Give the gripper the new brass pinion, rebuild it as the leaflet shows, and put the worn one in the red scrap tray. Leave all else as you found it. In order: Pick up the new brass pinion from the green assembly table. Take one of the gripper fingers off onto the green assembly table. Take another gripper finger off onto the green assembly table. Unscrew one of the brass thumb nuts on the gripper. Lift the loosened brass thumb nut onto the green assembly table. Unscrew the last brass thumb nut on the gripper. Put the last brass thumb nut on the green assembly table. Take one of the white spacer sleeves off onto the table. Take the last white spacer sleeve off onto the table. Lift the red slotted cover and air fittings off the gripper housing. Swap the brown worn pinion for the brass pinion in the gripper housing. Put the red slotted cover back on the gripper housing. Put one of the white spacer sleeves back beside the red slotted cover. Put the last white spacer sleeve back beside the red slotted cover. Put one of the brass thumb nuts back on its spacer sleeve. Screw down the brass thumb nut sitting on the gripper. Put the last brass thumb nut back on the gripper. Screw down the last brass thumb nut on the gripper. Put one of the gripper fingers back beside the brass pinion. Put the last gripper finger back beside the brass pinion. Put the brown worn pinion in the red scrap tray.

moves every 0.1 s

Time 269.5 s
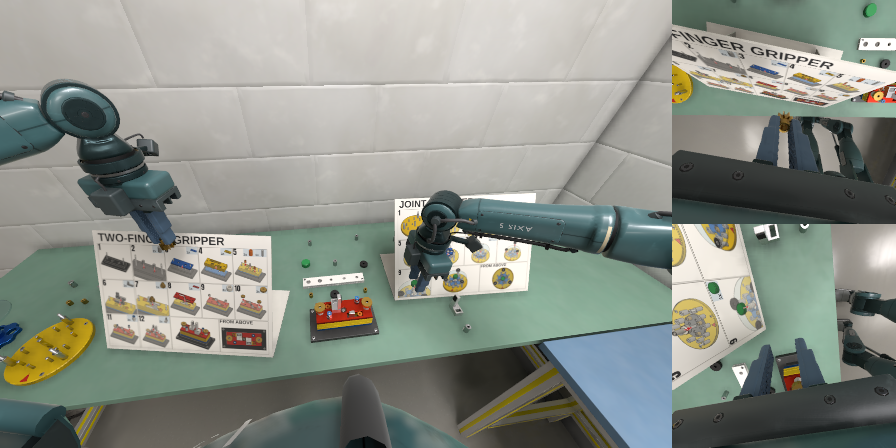C538 R552613337500600500512500401028e607542291 L423569327500600500600500490012e376528271 E505538

R446500493
R446500493
R446500492e463499519
R447500492
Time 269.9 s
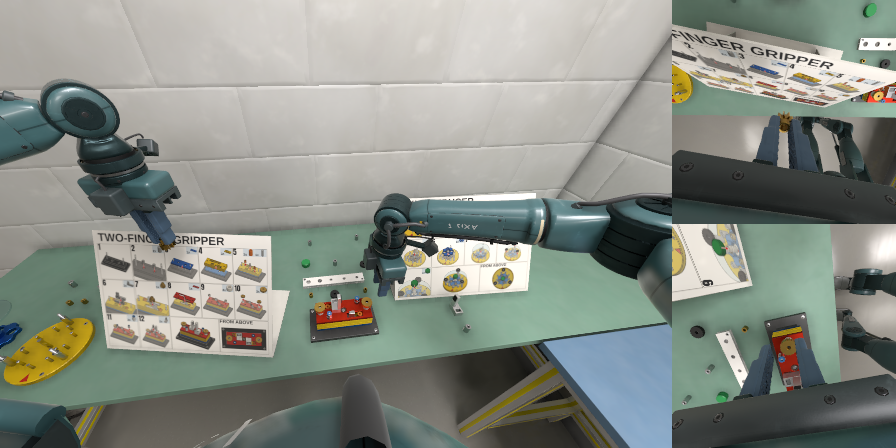C538 R527613334500600500512500401028e591542300 L423569327500600500600500490012e376528271 E505538

R450500493
R454499494
R465500495
R476500496
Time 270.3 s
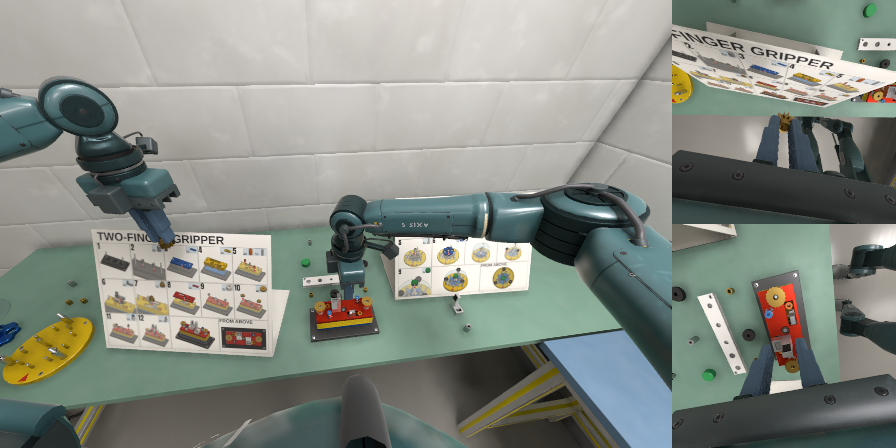C538 R508613331500600500512500401028e576542305 L423569327500600500600500490012e376528271 E505538

R487500498
hold
hold
hold
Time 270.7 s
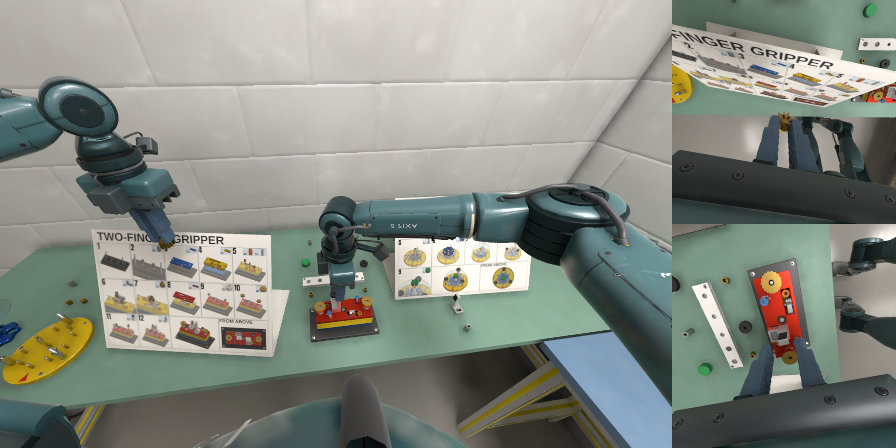C538 R505613331500600500512500401028e574543305 L423569327500600500600500490012e376528271 E505538

hold
R500506500
R501511500
R501513500
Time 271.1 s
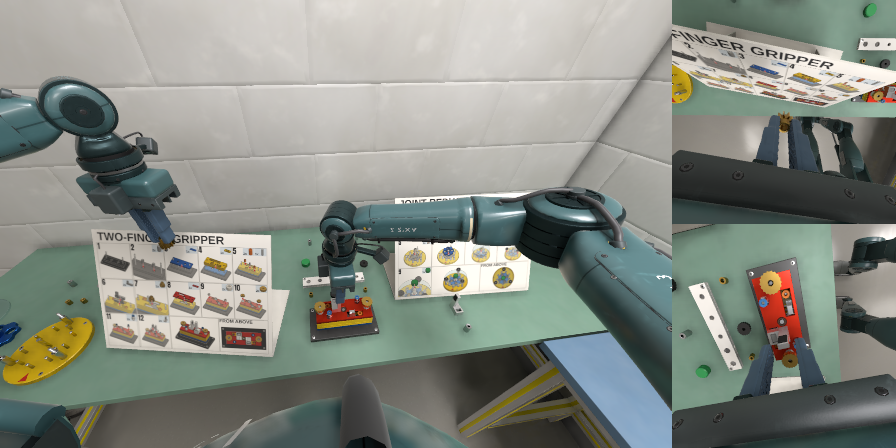C538 R505616331500600500512500401028e574544305 L423569327500600500600500490012e376528271 E505538

R501513501
R500513500
R500511500
R500506500
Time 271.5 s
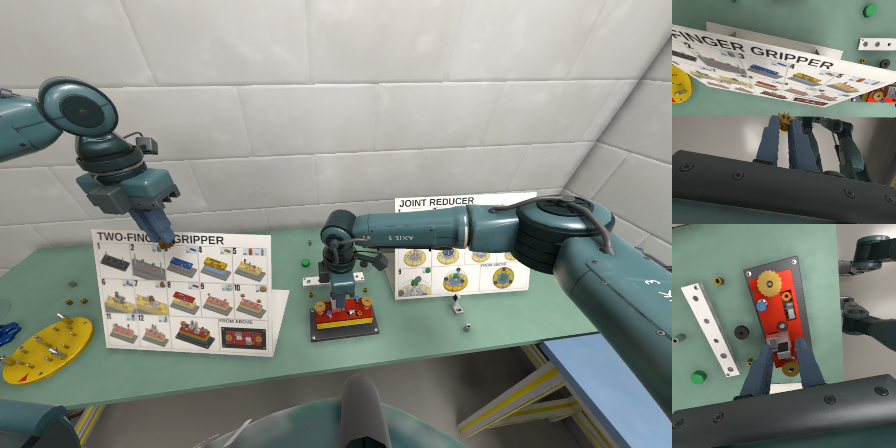C538 R505620331500600500512500401028e573547305 L423569327500600500600500490012e376528271 E505538

hold
hold
R500500500500500500472
hold
hold
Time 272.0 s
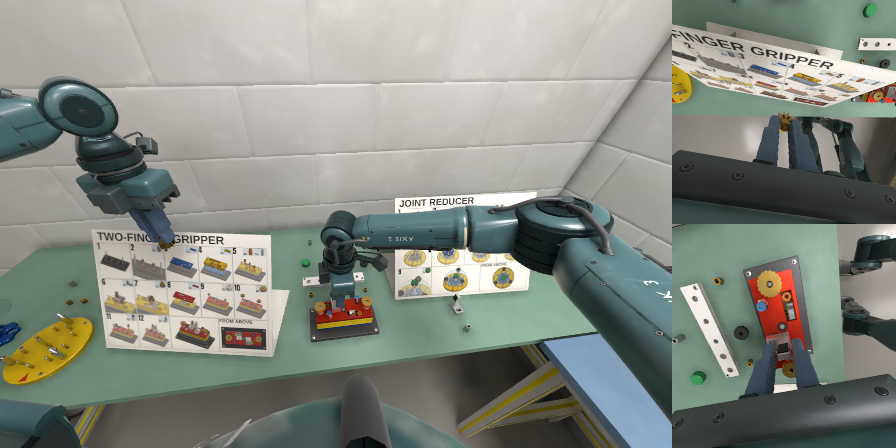C538 R505621331500600500512500401016e573547305 L423569327500600500600500490012e376528271 E505538

hold
hold
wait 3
R500495500
R500490500
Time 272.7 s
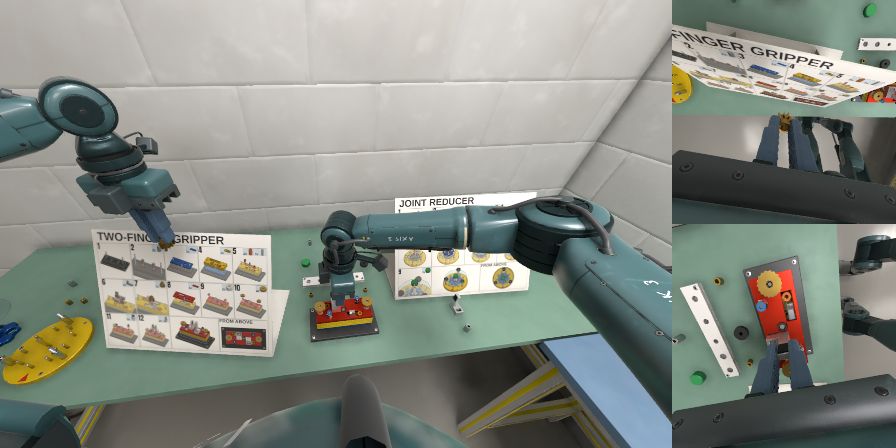C538 R505620331500600500512500401013e573547305 L423569327500600500600500490012e376528271 E505538

R500485500
R501486500
R507485501
R517484502
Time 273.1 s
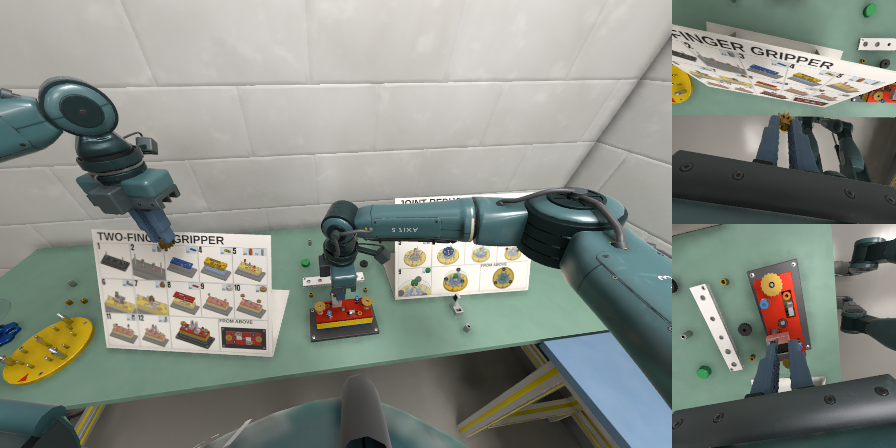C538 R506614331500600500512500401013e575544305 L423569327500600500600500490012e376528271 E505538

R533488503
R547494504
R555499504
R558500505
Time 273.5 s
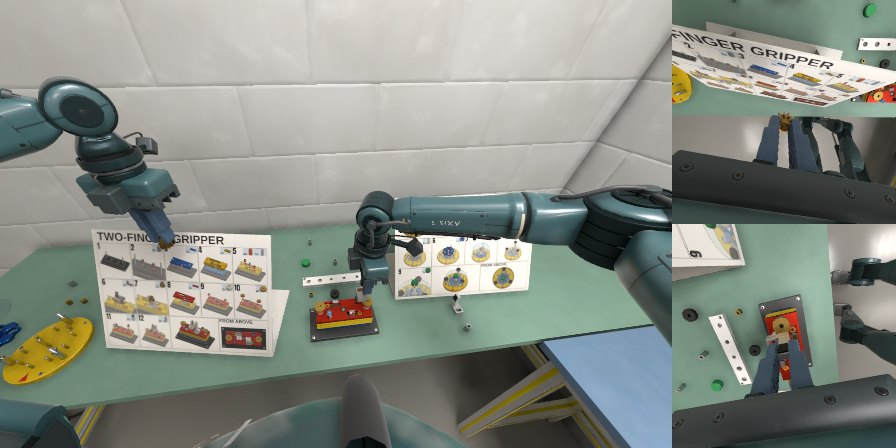C538 R524611332499600501512501401013e590541300 L423569327500600500600500490012e376528271 E505538

R558500505
R558500505e540495476
R559500504e536494475
R559500505
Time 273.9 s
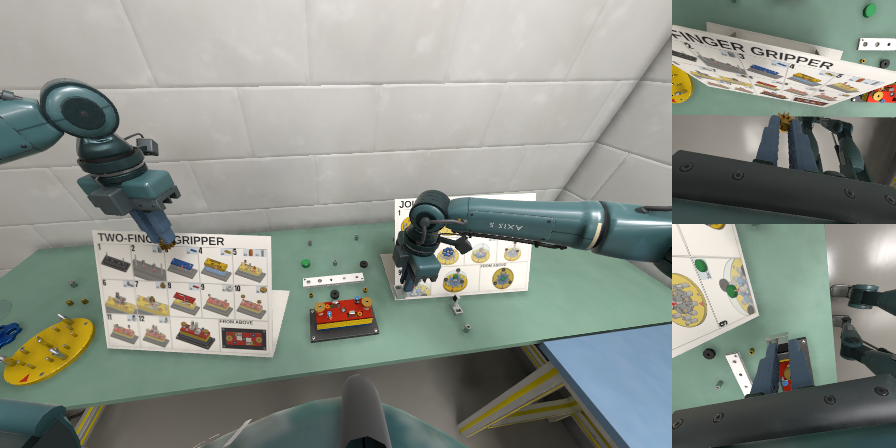C538 R548611334499600501512501401013e607540291 L423569327500600500600500490012e376528271 E505538

R558501505
R557502505
R551514503
R542527503
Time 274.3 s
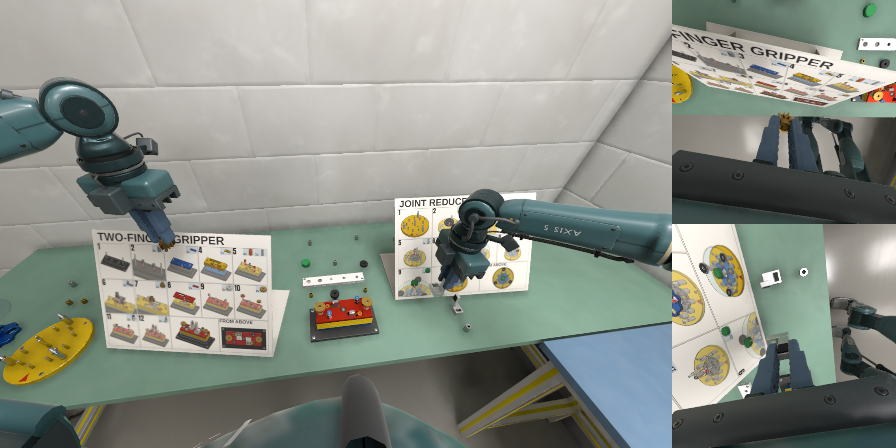C538 R572613336499600501512501401013e619541280 L423569327500600500600500490012e376528271 E505538

R525540502
R510545501
R501540500
R500528500
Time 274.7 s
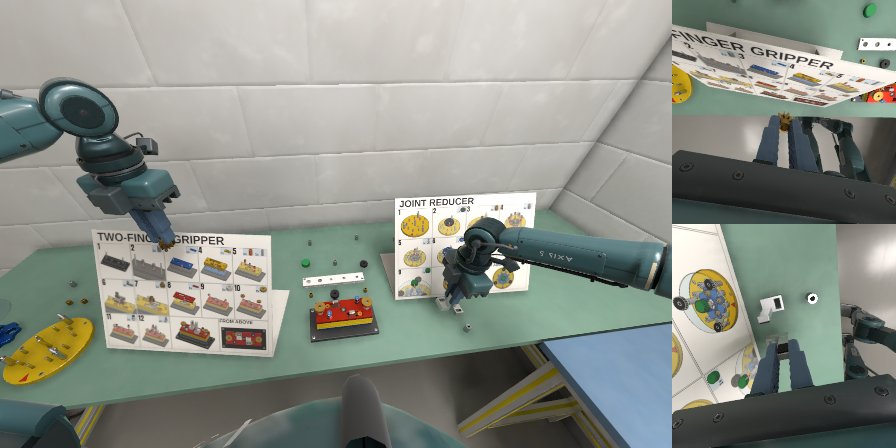C538 R579630336500600500512500401013e619548279 L423569327500600500600500491012e376528271 E505538

R500514500
hold
hold
hold
hold
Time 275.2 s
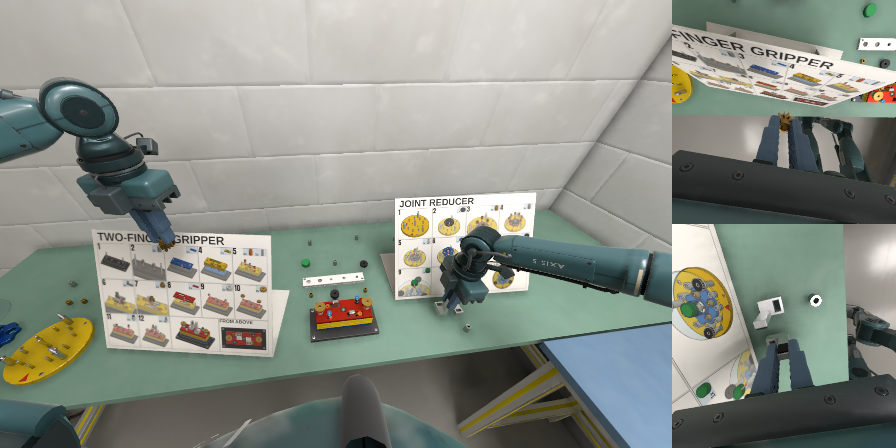C538 R579634337500600500512501401013e618550280 L423569327500600500600500490012e376528271 E505538

R500503500
R500506500
R500508500e498500502
R500508500
